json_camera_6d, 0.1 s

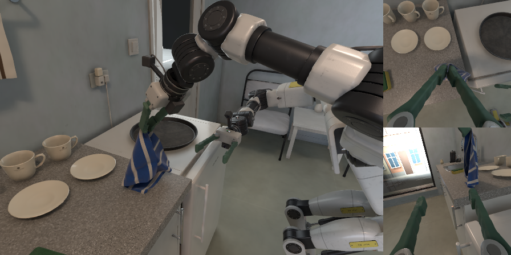R 72 92 805, -56 39 -73, -83 -28 49, 100. L -126 -4 618, -51 55 66, 68 -21 70, 1. Camera 1412, 4 -89 -45
{"right": {"position": [0.072, 0.092, 0.805], "rotation": [0.013, -0.876, -0.482, -0.829, -0.280, 0.485], "gripper": 0.100}, "left": {"position": [-0.126, -0.004, 0.618], "rotation": [-0.524, -0.808, 0.269, 0.679, -0.206, 0.705], "gripper": 0.001}}

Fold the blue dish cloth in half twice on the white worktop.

{"right": {"position": [0.072, 0.092, 0.804], "rotation": [0.013, -0.876, -0.482, -0.829, -0.279, 0.485], "gripper": 0.100}, "left": {"position": [-0.126, -0.004, 0.618], "rotation": [-0.525, -0.808, 0.269, 0.679, -0.206, 0.705], "gripper": 0.000}}
